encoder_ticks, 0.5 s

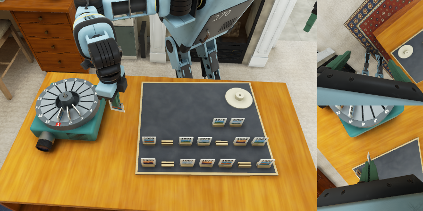R joints 109 111 -77 102 -87 100 -51, 252 -650 194, 0 0 -100, -66 75 0, 2. L joints 123 37 -75 114 107 -106 80, 407 145 284, 0 0 -100, 0 -100 0, 110. Torso joints 443. Base. Camera 736 -804 818, -50 34 -80, 56 83 0
3291,3316,1171,3206,1063,3182,1472,2,3453,2469,1192,3340,3269,846,2960,110,443,0,0,2048

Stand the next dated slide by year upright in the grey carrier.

3238,3421,1210,3115,1078,3175,1380,0,3460,2468,1196,3339,3273,842,2962,110,440,0,0,2048
